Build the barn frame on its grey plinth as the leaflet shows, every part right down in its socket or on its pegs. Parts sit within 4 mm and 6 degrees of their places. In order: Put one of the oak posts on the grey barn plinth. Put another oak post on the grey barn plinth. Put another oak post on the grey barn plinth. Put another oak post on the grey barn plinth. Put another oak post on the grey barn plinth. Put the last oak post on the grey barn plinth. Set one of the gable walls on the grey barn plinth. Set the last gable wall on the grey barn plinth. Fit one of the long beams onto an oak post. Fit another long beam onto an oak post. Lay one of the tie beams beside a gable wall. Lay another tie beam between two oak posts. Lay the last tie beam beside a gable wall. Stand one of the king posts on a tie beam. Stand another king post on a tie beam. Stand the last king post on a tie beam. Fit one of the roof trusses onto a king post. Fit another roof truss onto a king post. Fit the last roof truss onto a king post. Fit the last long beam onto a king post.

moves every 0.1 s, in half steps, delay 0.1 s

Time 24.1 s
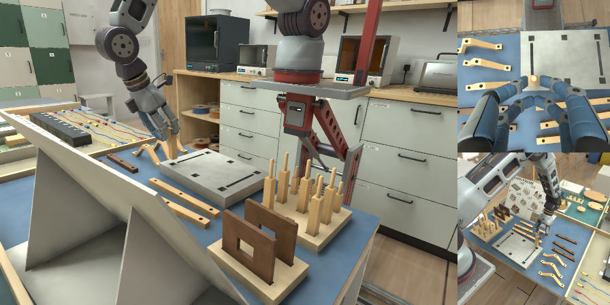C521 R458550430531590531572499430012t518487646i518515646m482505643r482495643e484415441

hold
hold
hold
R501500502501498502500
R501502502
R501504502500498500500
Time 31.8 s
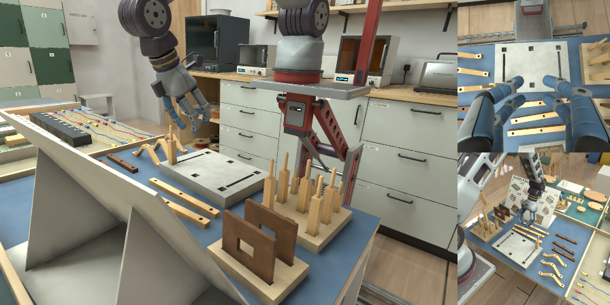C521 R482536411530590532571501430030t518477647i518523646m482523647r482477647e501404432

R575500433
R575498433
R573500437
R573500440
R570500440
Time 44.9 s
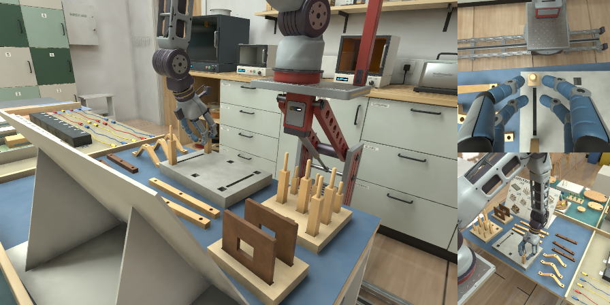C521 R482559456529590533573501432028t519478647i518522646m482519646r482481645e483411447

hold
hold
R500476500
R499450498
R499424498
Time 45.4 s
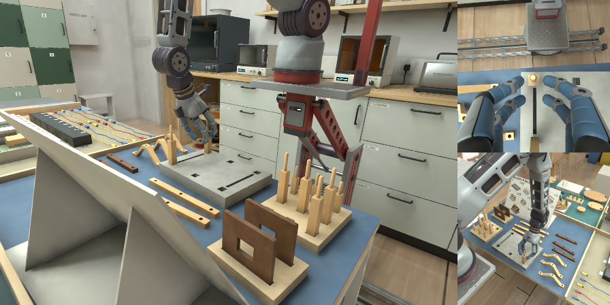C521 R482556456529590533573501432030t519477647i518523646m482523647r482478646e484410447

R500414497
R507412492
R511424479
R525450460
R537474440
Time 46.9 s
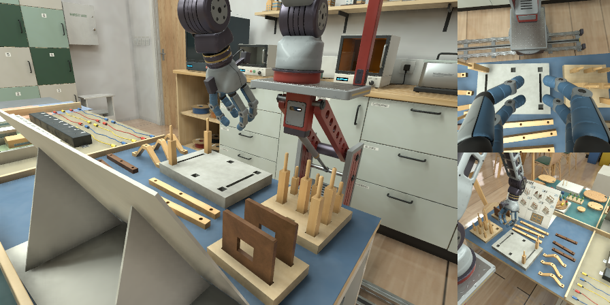C521 R509534412530590533573501431030t519477647i518523646m482523647r482478646e516394430

R547500417
R547500417
R548502419
R549502420497502500500
R549502420
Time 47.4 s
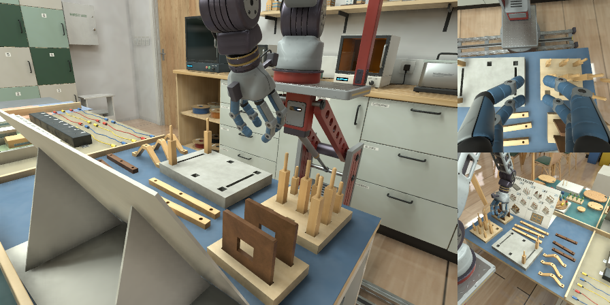C521 R521534391530590533572501431030t519477647i518523646m482523647r482478646e525399420

R549500420
R549500420
R548500419499502498500
R547502420
R545506424
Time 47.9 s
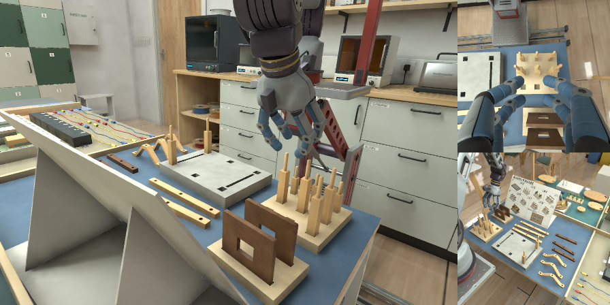C521 R534534370530590532572500430030t519477647i518523646m482523647r482478646e534406410

R534522440
R523546459
R514572479
R509584493
R503574500
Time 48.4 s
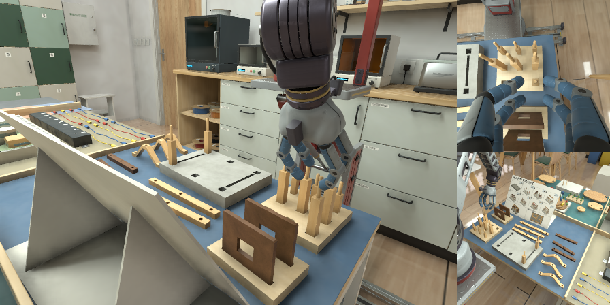C521 R541545358531590532572500430030t519477647i518523646m482523647r482478646e538418402

R501550502
R500524500
R500508500
hold
hold
R500502500
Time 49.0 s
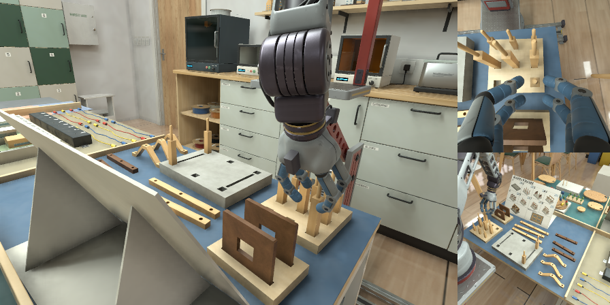C521 R541554358531590531571500430030t519477647i518523646m482523647r482478646e537425398

R499506498
R499508498
R499510498
R500512497
R500512497
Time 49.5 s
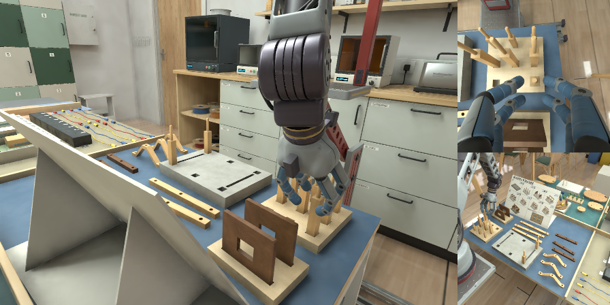C521 R541556358531590531571500430030t519477647i518523646m482523647r482478646e537427397

R500512497
R499512498
R499512498
R502512499
R502510499
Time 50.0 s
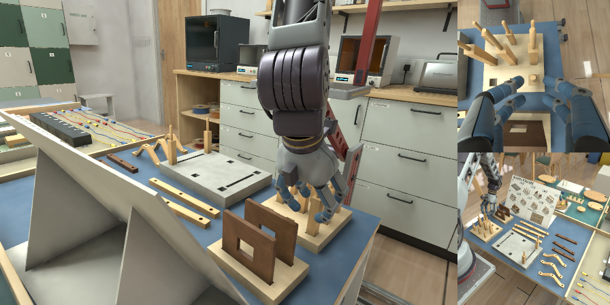C521 R541559357531590531571500430030t519477647i518523646m482523647r482478646e537429396

R502508499
hold
hold
hold
Rt500502500i500498500m500497500r500502500
Rt500505500i500496500m500495500r500504500
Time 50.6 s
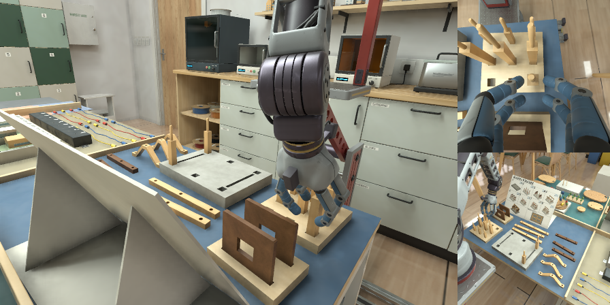C521 R541560357531590531571500430030t519477647i518523646m482523647r482478646e537431396

Rm500495500
Rt500505500i500496500m500495500r500504500
Rt500505500i500496500m500495500r500504500
Rt500505500i500496500m500495500r500504500
Rt500505500i500496500m500495500r500504500
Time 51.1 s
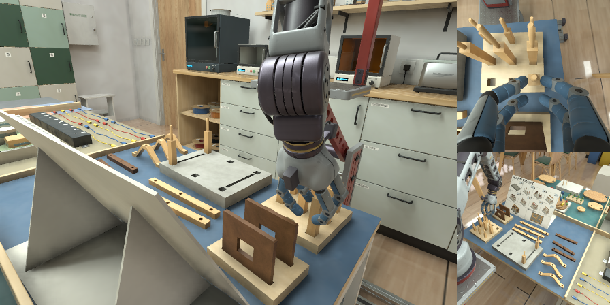C521 R541560357531590531571500430017t519485647i518518646m482516647r482483646e537431396

Rt499500500i500501500m500495500r500504500
Rt500499500m500496500r500504500
Rr500504500
Rt500509497i500489496m500491496r500509496
Rt500519492i500474489m500478488r500521489
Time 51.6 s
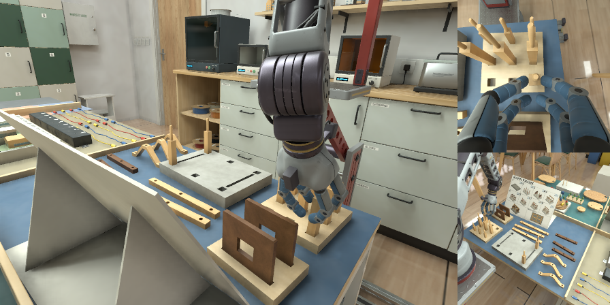C521 R541560357531590531571500430017t518485647i518519647m482510647r482489646e537431396

Rt500527486i500463480m500467478r500531480
Ri500464480m500472481
Ri500465481m500473483r500526484
Rt500524487i500466482m500475484r500525485
Rt500523487i500467482
Rt500523488i500468483m500476485r500524486
hold
R499498498t500522488
R499494498
R497490500
R498486501
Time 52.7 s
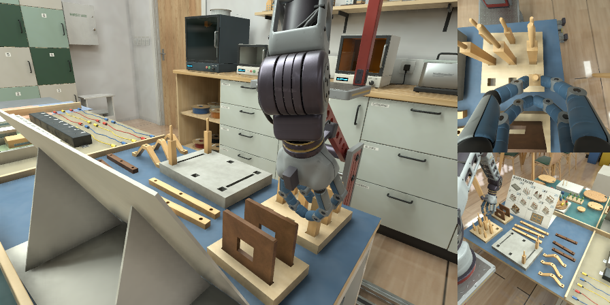C521 R541560357531590531571500430011t518488646i518516646m482504643r482494643e537430396

R501484502
R501478502
R499462498
R493448501
R483446514
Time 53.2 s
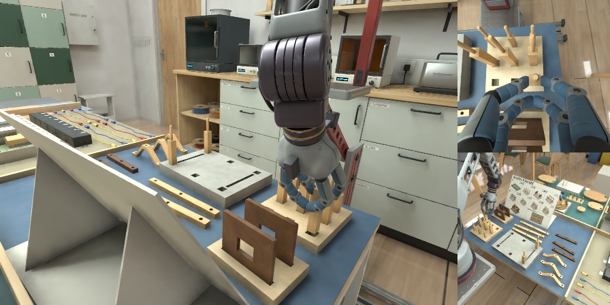C521 R541554357531590531571500430011t518488646i518516646m482504643r482494643e537426398

R468454530
R449472548
R433488558
R425498564
R424498565
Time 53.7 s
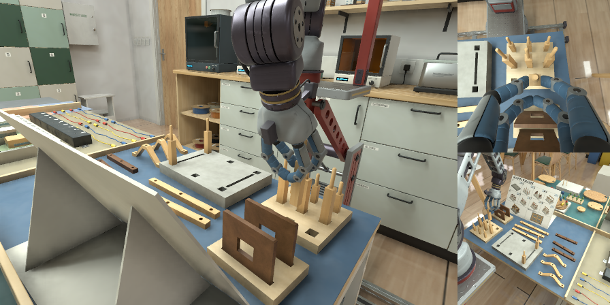C521 R531545366531590531571500430011t518488646i518516646m482504643r482494643e531416404

R424498565
R425498567
R427498565
R427498563501498502500
R426500561
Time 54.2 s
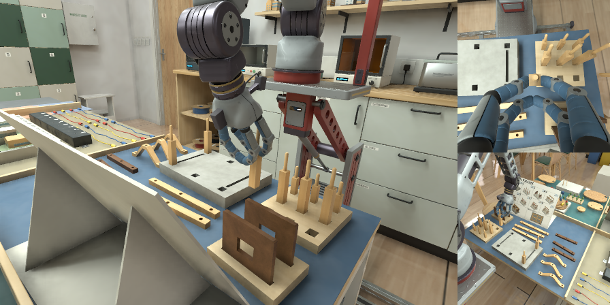C521 R512544383531590531571499430011t518488646i518516646m482504643r482494643e518411413

R425500564
R424500565
R425498564500498500500
R427500565
R430506566
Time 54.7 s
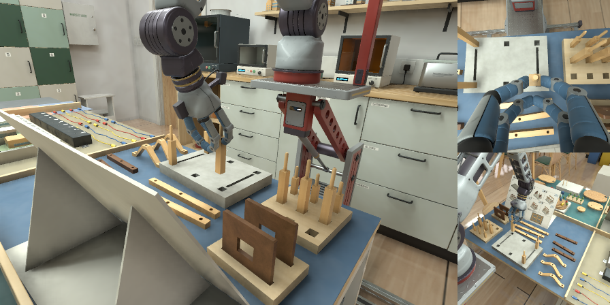C521 R492544399531590531572500431011t518488646i518516646m482504643r482494643e506410422

R436516561
R446526548
R465532527
R486532511
R498520501
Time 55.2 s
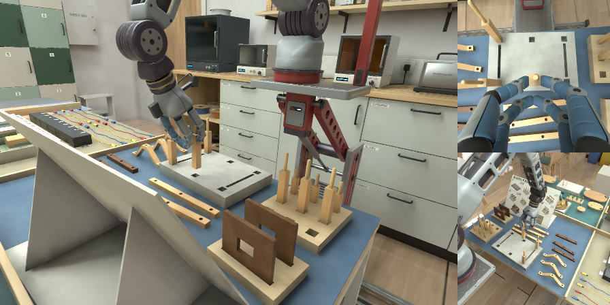C521 R477549412531590531572499431011t518488646i518516646m482504643r482494643e495413429

hold
hold
hold
hold
R497500500
R496502501497500500500
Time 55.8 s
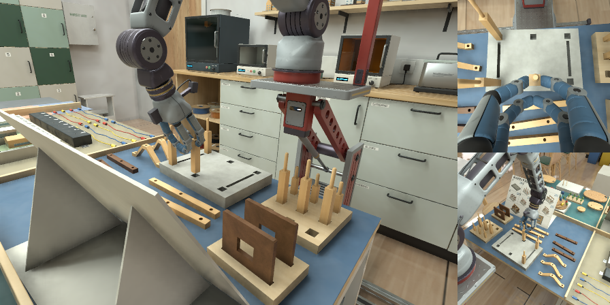C521 R477551413530590532572500431011t518488646i518516646m482504643r482494643e495415428

hold
R498504501
R500504500
R501506502
hold
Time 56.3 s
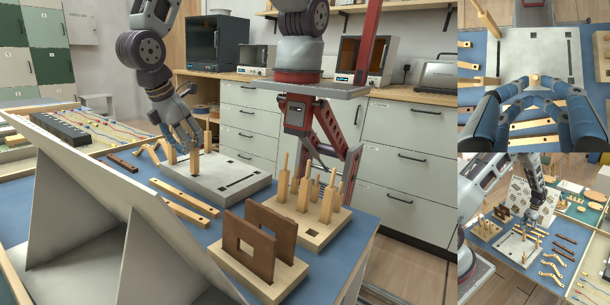C521 R476552413530590530572499431011t518488646i518516646m482504643r482494643e494415428

R500506500
hold
R500506500
R500504500
R500506500
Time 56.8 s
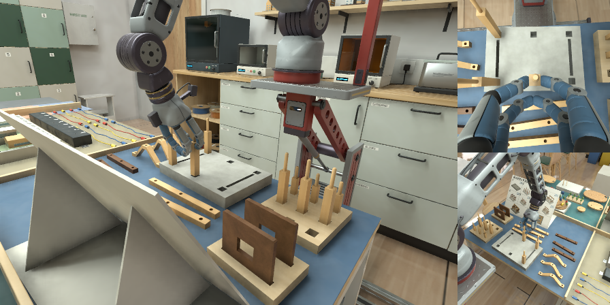C521 R477553413530590531572499431011t518488646i518516646m482504643r482494643e494416428

R500504500
R500504500
R500506500
hold
R497504500
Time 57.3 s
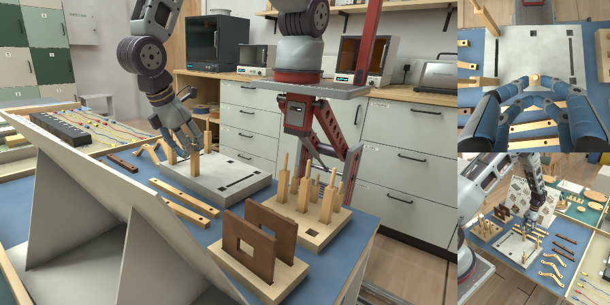C521 R477555413530590530572499431011t518488646i518516646m482504643r482494643e493417428

R497504500
R500506500
R501506502
R501506502
R500504500
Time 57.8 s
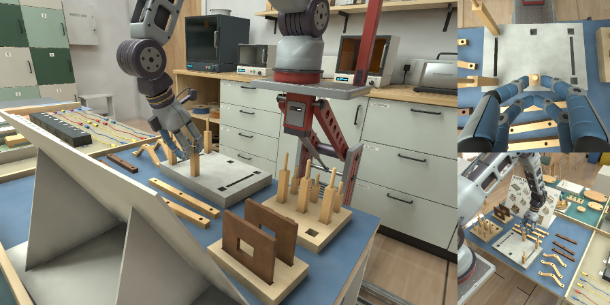C521 R476556413530590530572499431011t518488646i518516646m482504643r482494643e493418427

R500504500
R500504500
R500506500
R500506500
hold
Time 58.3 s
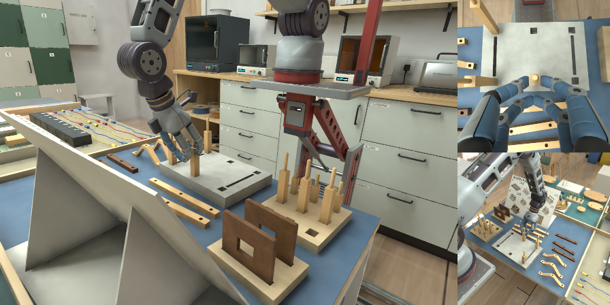C521 R476557413530590530572499431011t518488646i518516646m482504643r482494643e492419427

R500504500
R500504500
R500506500
R500504500
R500506500
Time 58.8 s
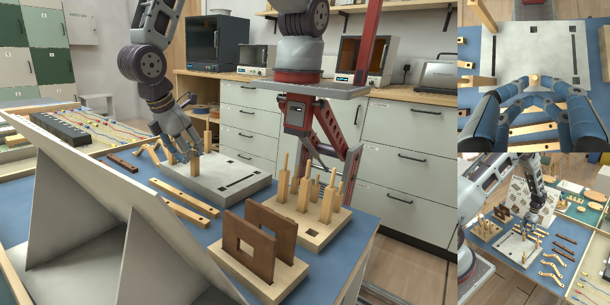C521 R476559413530590530572499431011t518488646i518516646m482504643r482494643e492420427

hold
R500506500
R500508500
R500500500
hold
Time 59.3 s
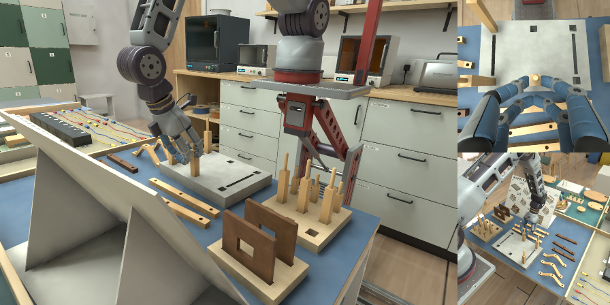C521 R476559413531590531572499431011t518489646i518516646m482504643r482494643e492421427

Ri499467482m500475484
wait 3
Rt500518491i499473487m500480488r500520489
Rt500507497i500489496m500492496r500508496
Rt500499500i500500501m500500501r500500501
Ri500501500m500501500r500499500
hold
Rt500500499i500500499m500500499r500500499
Rt500498499i500502499m500502499r500498499
Rt500493500i500505500m500508501r500493501
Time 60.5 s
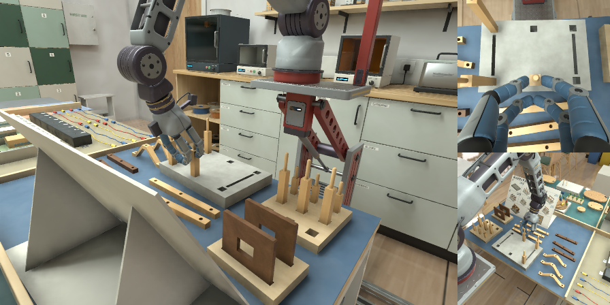C521 R476559413530590530572499431016t518486646i518518646m482506644r482492644e492421427

Rt500492501i500507500m500511502r500491502
Rt500495501i500504501m500511503r500491503
Ri500501501m500508502r500494502
Ri500498500m500505501r500496501
Ri500497500
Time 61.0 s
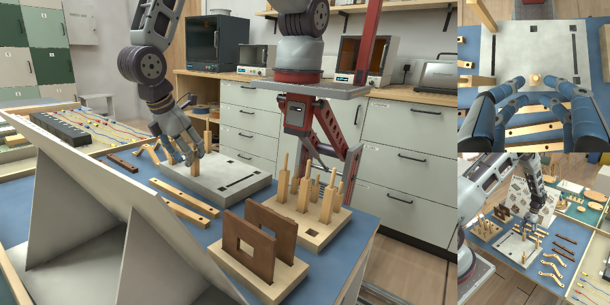C521 R476559413530590530572499431029t518479646i518524647m482517646r482482646e492421427

Ri500497500
hold
R498498501
R498480501
R500458500
R500432500
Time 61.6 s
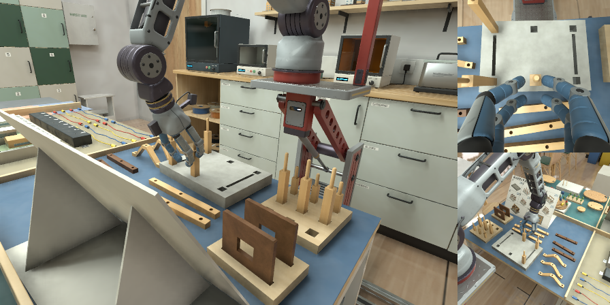C521 R476558413530590531572499431026t518479647i518521647m482520647r482480646e492420427

R501416502
R507412499
R517422492
R535446483502500499500
R556468474
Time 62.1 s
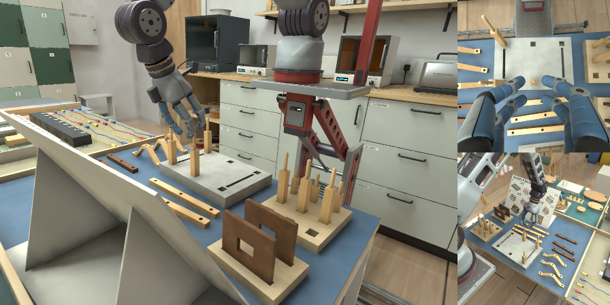C521 R478538412530591530572499431025t518479647i518521647m482520647r482480646e499405433

R571486464
R582494458
R583500457
R583500457502502499500
R582500458
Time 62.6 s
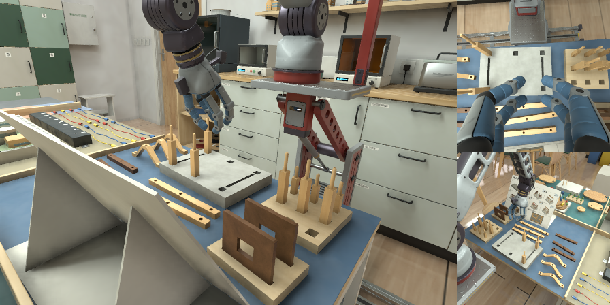C521 R496534404530590531573499431025t518479647i518521647m482520647r482480646e511400428

R582500458
R583500460
R583502460500502500500
R582504461
R577508465
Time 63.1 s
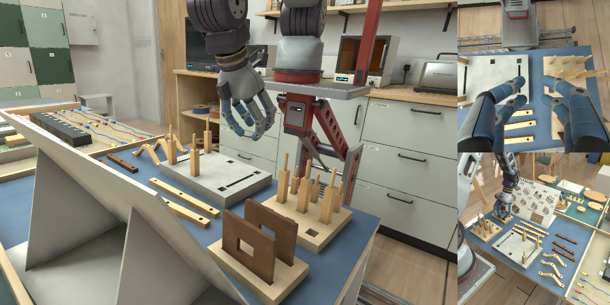C521 R517534393530590531572500430025t518479647i518521647m482520647r482480646e523399420

R562526472
R542546479
R520568487
R506578495
R500568500
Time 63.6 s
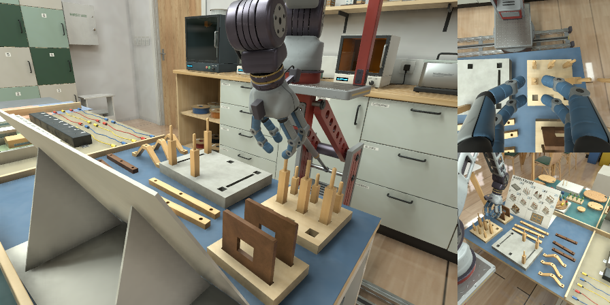C521 R531542386530590531571500430025t518479647i518521647m482520647r482480646e530405412

R497548500
R497524500
R500510500
hold
hold
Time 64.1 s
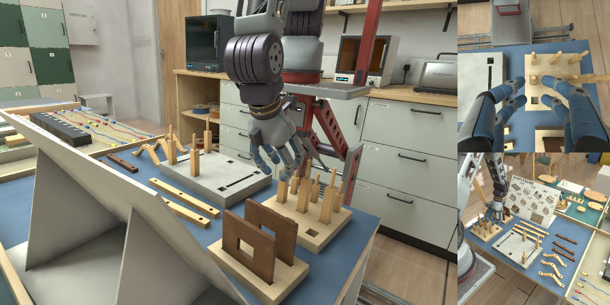C521 R531553386531590531571500430025t518479647i518521647m482520647r482480646e528413407

hold
R500504500
R501508502
R501512502
R501512502
R500512500
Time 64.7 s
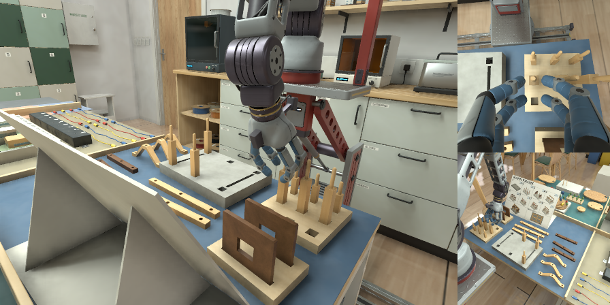C521 R531555386531590531571500430025t518479647i518521647m482520647r482480646e528414407

R503512500
R503514500
R501514502
R501512502
R502510503
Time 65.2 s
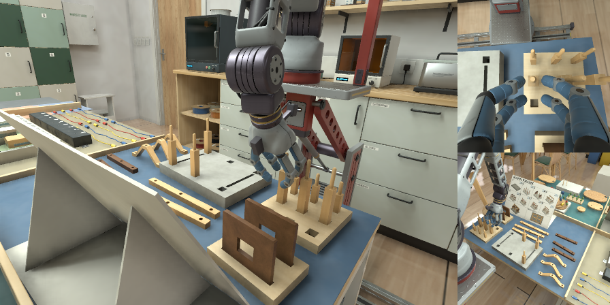C521 R532558387531590531571500430025t518479647i518521647m482520647r482480646e527417405

R501510502
R501508502
hold
R500502500
hold
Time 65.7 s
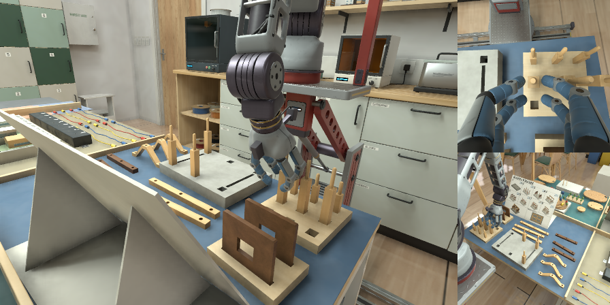C521 R532560387531590531571500430025t518479647i518521647m482520647r482480646e527418405

hold
Rt500501500i500499500m500499500r500501500
Rt500504500i500495500m500495500r500504500
Rt500505500
Rt500505500i500495500m500495500r500504500
Rt500505500i500495500m500495500r500505500
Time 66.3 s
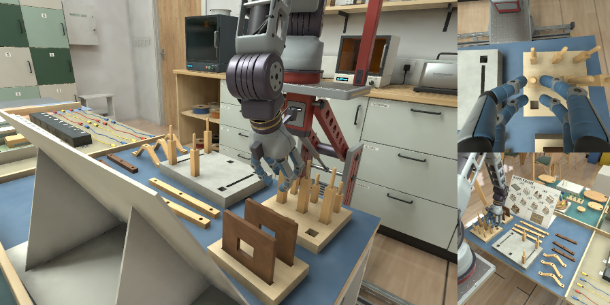C521 R532560387531590531571500430018t518483647i518517647m482516647r482483646e527418405

Rt500505500i500495500m500495500
Rt500499500i500499500m500495500r500505500
Rt500503499i500495498m500497499r500503499
Rt500513494i500480491m500484492r500516493
Rt500524489i500469484m500473484r500527485
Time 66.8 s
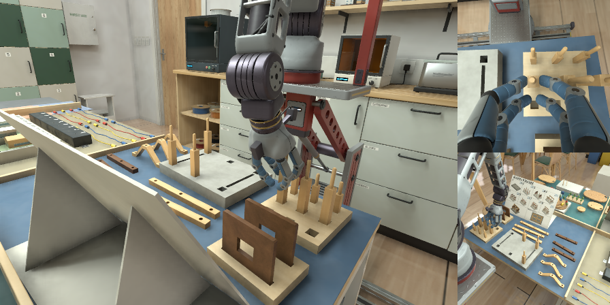C521 R532560387531590531571500430015t518484647i518515647m482510646r482489646e527418405

Rt500527486i500464479m500470481r500529481
Rt500525487m500474484r500526484
Ri500465480r500525485
Rm500476485r500524485
Rt500523488i500466481r500524486
hold
R502498499
R502494499m500477486r500523486
R500490500
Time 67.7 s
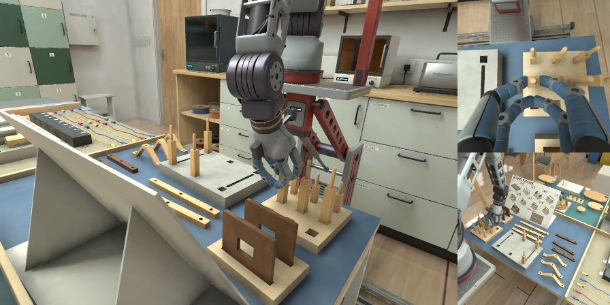C521 R532560387531590531571500430011t518487646i518514647m482504643r482494643e527418405

R498488501
R500484500i500467482
R500480500
R502468499
R500454500
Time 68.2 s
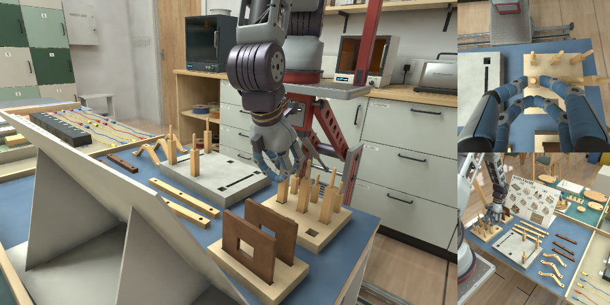C521 R532556387531590531571500430011t518487646i518514647m482504643r482494643e528415406

R493444511
R481444525
R467460546
R455482563500498500500
R450496575
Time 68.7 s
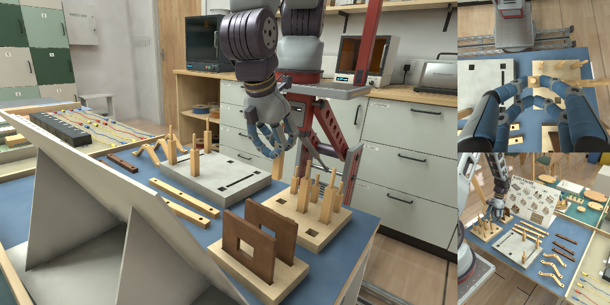C521 R527544394531590531571500430011t518487646i518514647m482504643r482494643e527405414

R452498581
R455500581
R456502583
R457504585
R461500587501498502500
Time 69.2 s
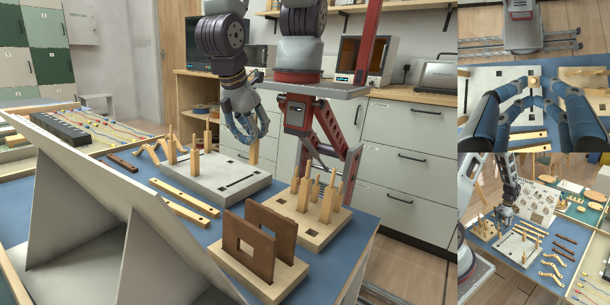C521 R515544414531590531572499430011t518487646i518514647m482504643r482494643e516400423

R460500585
R457504582
R456514573
R460522559
R473530537
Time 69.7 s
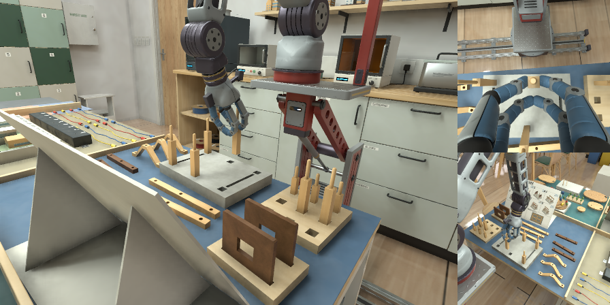C521 R504546435530590531572500431011t518487646i518514647m482504643r482494643e505399434

R488532514
R498524501
hold
hold
R500500500
hold
